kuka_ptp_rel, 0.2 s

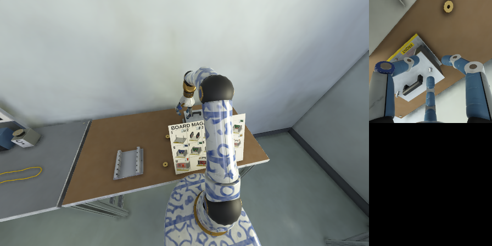R joints 7 37 4 82 5 62 -24, 591 -15 1010, 1 12 -99, 96 29 4, 48, tips 0 -32 146, 28 16 146, -28 16 146. Torso joints 573. Base. Camera 16 132 1595, 64 -16 -75, -24 -97 0

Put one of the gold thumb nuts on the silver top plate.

PTP_REL {A1 -4.01, A2 -0.70, A3 1.11, A4 4.77, A5 -2.75, A6 -4.41, A7 -0.73}
GRIP(47.9)
